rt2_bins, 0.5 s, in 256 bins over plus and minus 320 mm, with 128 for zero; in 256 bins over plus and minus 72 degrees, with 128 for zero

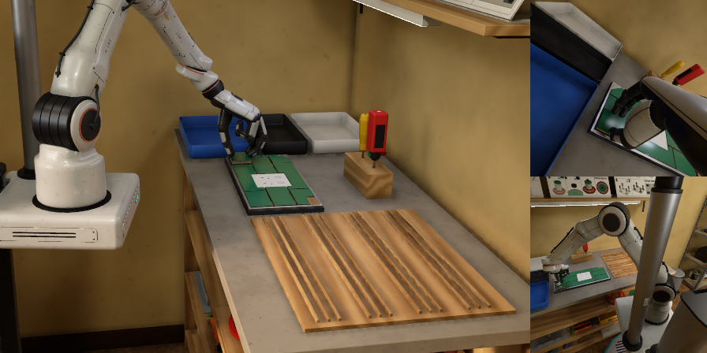R 429 535 51, 1 0 -100, 99 11 1, 33, tips 20 39 177, 34 91 178, 9 96 178, -14 60 80, -31 60 72. Base. Camera 444 -1566 726, 3 94 -34, 100 -2 3

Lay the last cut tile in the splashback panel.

0 128 128 126 127 128 127 220 128 128 128 128 128 128 128 128 128 128 128 128 128 128 128 128 128 128
